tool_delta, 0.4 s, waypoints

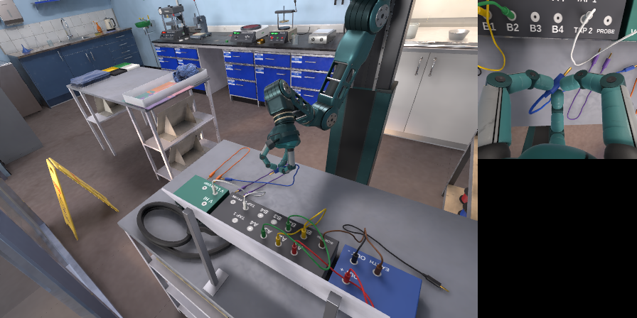R 65 514 598, -20 97 -17, -43 7 90, 11, tips 0 -15 136, 11 7 136, -12 7 136. Base. Camera 1503, -7 60 79, 99 12 0

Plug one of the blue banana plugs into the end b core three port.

R512451517507486529489t500503498i500499500m504496496 B500500500
